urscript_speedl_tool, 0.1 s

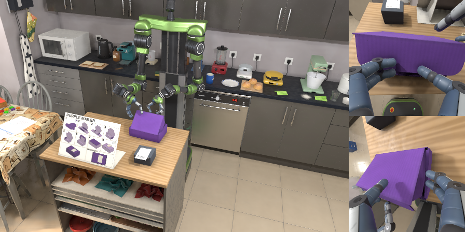R -253 1088 1795, 37 86 -36, -85 47 25, 80, tips 0 -49 145, 12 47 147, -12 48 147. L -123 1105 1835, -25 67 -70, -94 0 34, 40, tips 0 29 130, 12 -28 130, -12 -28 130. Base. Camera 1249, 2 52 85, 100 -4 0

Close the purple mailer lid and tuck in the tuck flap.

speedl(in_tool([0.042, 0.009, 0.046, 0.09, -0.39, 0.13]), a=5) # right
rq_move(93) # right
set_thumb([0.000, 0.000, 0.000]) # right
set_index([0.000, 0.000, 0.000]) # right
set_middle([0.000, 0.000, 0.000]) # right
speedl(in_tool([0.000, 0.000, 0.000, 0.00, 0.00, 0.00]), a=5) # left
rq_move(173) # left
set_thumb([0.000, 0.000, 0.000]) # left
set_index([0.000, 0.000, 0.000]) # left
set_middle([0.000, 0.000, 0.000]) # left
set_base([0.000, 0.000, 0.00])
